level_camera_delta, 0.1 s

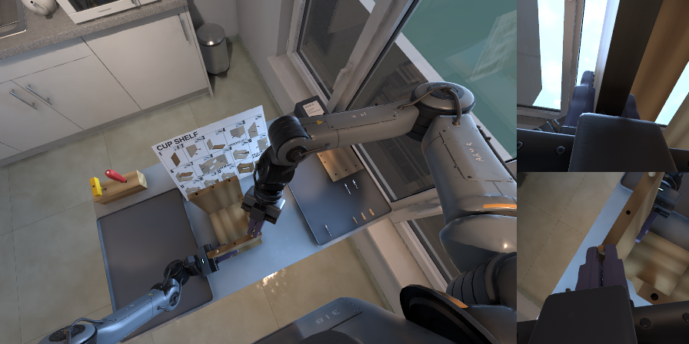R -11 625 48, -24 77 -59, -90 6 44, 6. L -89 835 3, 92 -2 40, -40 0 92, 20. Base. Camera 962, 0 94 33, 100 0 0

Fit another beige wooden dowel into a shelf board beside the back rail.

R500502501500500500499 L500499500500500500480 B500500500
